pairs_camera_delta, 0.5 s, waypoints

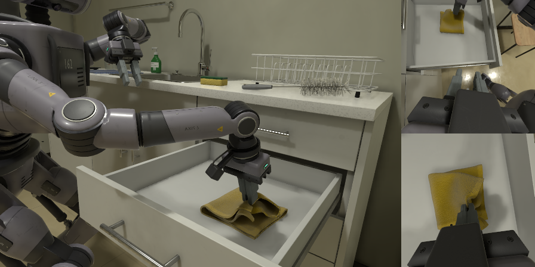R 117 148 631, 18 84 50, 76 20 -62, 5. L -204 -158 797, 31 93 -22, -79 13 -59, 28. Camera 998, 5 -96 -26

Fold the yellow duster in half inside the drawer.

R: position x=-59 y=-45 z=+40 rotation rx=+0.5 ry=-0.4 rz=-0.2 grip=-5 | L: position x=+0 y=+0 z=+0 rotation rx=-0.1 ry=+0.1 rz=+0.1
